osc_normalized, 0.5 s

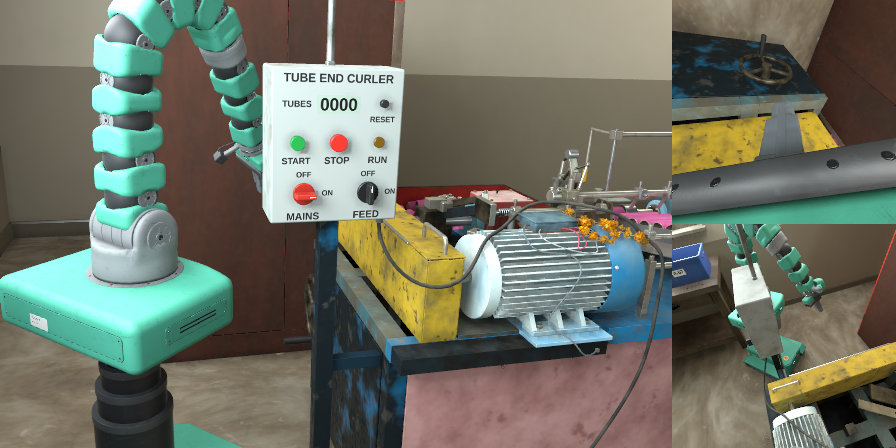R 463 14 849, 44 13 -89, 28 92 27, 0. Camera -767 -915 1229, 83 48 -29, 51 -86 4

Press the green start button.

[-0.487, -0.037, 0.575, -0.008, -0.030, 0.160, 1.00]
